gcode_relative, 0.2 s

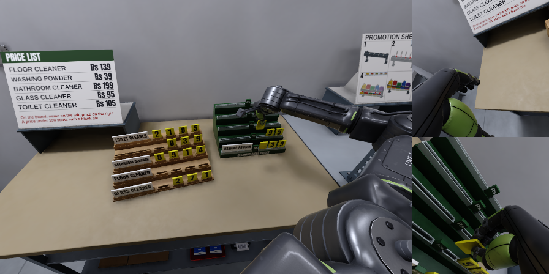R 431 -592 157, -5 -36 -93, 87 -47 13, 1, tips 15 39 124, 24 55 125, 6 55 125, -10 43 56, -22 42 51. L 450 275 335, 0 0 -100, -100 0 0, 96, tips 15 12 123, 21 -106 124, 4 -106 125, -13 -107 122, -28 -104 102. Base. Head -36 40. Camera 90 -51 569, 62 -45 -64, -59 -81 0

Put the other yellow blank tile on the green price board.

T1 G91 G1 X-4.3 Y-7.9 Z-17.4 A0.0 B0.0 C0.0 S0.0
T2 G91 G1 X0.3 Y-0.2 Z-0.1
